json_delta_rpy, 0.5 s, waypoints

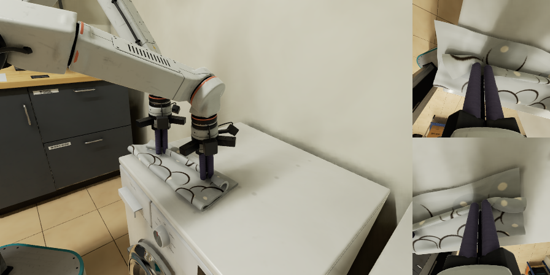R 748 107 30, 8 6 -99, 99 -13 7, 9. L 590 215 30, 0 0 -100, 99 -13 0, 9. Camera 777 -424 406, -6 90 -44, 99 10 6

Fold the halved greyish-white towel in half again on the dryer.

{"right": {"position": {"x": -3.2, "y": -17.8, "z": -4.3}, "rotation": {"roll": -0.8, "pitch": 1.4, "yaw": -1.6}, "grip": 0.06}, "left": {"position": {"x": -0.7, "y": -11.4, "z": -5.0}, "rotation": {"roll": 0.0, "pitch": 0.3, "yaw": -1.9}, "grip": 0.05}}
